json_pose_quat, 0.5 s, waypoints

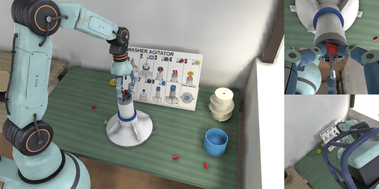R 359 -179 247, -23 -9 -97, -38 -91 17, 47, tips 0 -17 147, 14 10 146, -52 30 147. Base. Camera -355 -545 976, 67 27 -69, 31 -95 -7
{"arm": {"position": [0.359, -0.179, 0.247], "rotation": [0.066, 0.971, -0.204, -0.103], "gripper": 0.047, "thumb": [0.000, -0.017, 0.147], "index": [0.014, 0.010, 0.146], "middle": [-0.052, 0.030, 0.147]}, "base": [0.000, 0.000, 0.000]}

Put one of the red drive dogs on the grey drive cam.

{"arm": {"position": [0.355, -0.181, 0.244], "rotation": [0.012, 0.978, -0.205, -0.033], "gripper": 0.046, "thumb": [0.000, -0.016, 0.146], "index": [0.016, 0.003, 0.147]}}
